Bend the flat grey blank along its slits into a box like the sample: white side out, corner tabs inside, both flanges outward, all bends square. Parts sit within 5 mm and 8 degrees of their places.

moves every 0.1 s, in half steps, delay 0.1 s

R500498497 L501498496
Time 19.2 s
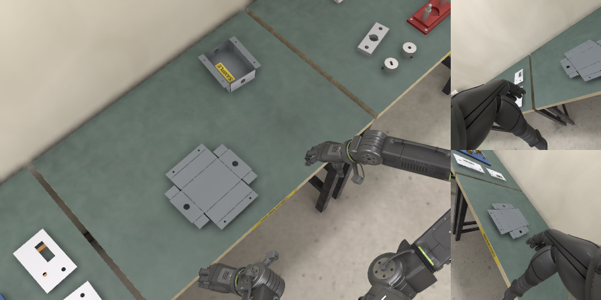C563 R565853417500600500408500539080t513490603i518589604m503590605r489590602l476588586e652794375 L497833333500600500592500461081t513510603i518411604m503410605r489410602l476412586e508769250

B503498498
B510492492
L500500500 B519484485
B528475477
B537468471
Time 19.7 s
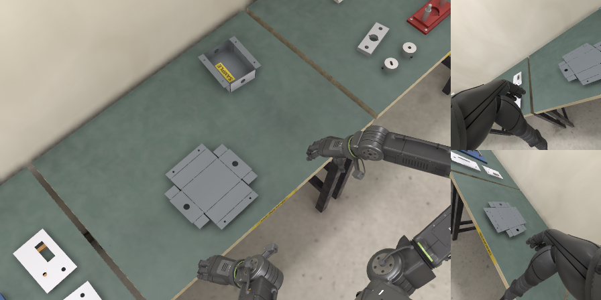C563 R567852425500600500410500543080t513490603i518589604m503590605r489590602l476588586e651794381 L495833343500600500590500457081t513510603i518411604m503410605r489410602l476412586e503769262

R499504507 B543462465
B548458461
B550455459
B551455459
B549456460
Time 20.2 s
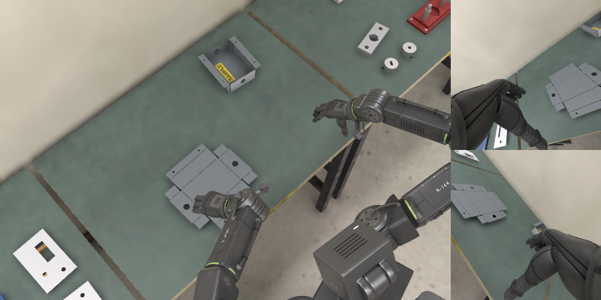C563 R575853461500600499417500556080t513490603i518589604m503590605r489590602l476588586e652794402 L492834392500600500583500444081t513510603i518411604m503410605r489410602l476412586e489769303

B547459462
B542463466
B535470471
B526477478
B517486486
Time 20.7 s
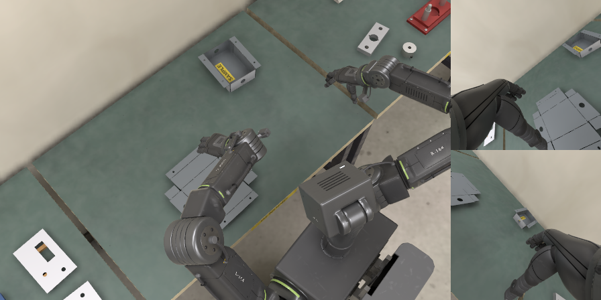C563 R583853484500600499423501564080t513490603i518589604m503590605r489590602l476588586e655794418 L494834422500600499577500436081t513510603i518411604m503410605r489410602l476412586e482769339

hold
hold
hold
B500500500 E509506
E532522
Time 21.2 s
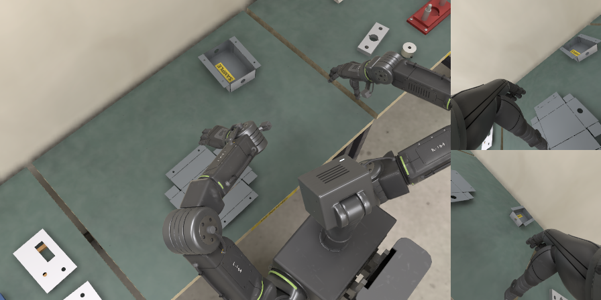C563 R584852484500600500424500565080t513490603i518589604m503590605r489590602l476588586e655794419 L494833424500600500576500435081t513510603i518411604m503410605r489410602l476412586e481769342

E561543
E584559
E588561
E568547
hold
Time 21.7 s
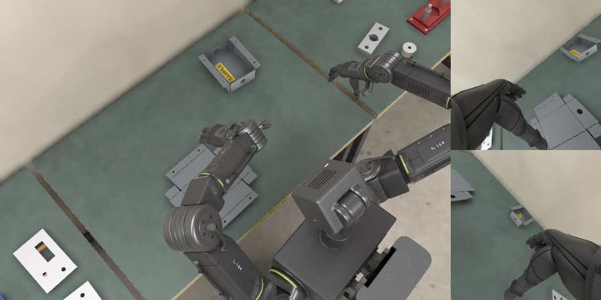C563 R584852485500600500424500565080t513490603i518589604m503590605r489590602l476588586e655794420 L494833424500600500576500435081t513510603i518411604m503410605r489410602l476412586e481769342

hold
hold
hold
hold
hold
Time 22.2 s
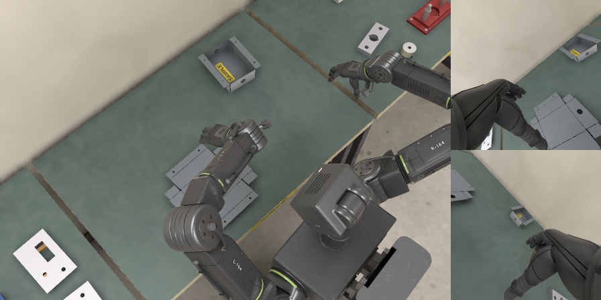C563 R584853485500600499424500565080t513490603i518589604m503590605r489590602l476588586e655794420 L494833425500600500576500435081t513510603i518411604m503410605r489410602l476412586e481769342

hold
Lt506497501i500497499m500499500
Lt531478501i501492497m500492499r500497499
Lt548452489i503480488m500478494r499490496l498496498
Lt541431472i504474481m500472489r497477488l495492494
Lt509426461i504477481m500476486r496474483l492487489
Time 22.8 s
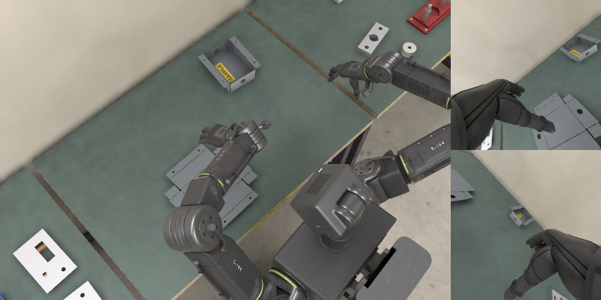C563 R584853485500600499424500565080t513490603i518589604m503590605r489590602l476588586e655794420 L494833425500600500576500435070t554479600i519398598m503395602r489403600l475411585e481769342

Lt488448469i502486487m500483487l492488488
Lm500490491r498491491
hold
Lt493496499i500497496r500498498
R498500497 Li500498498
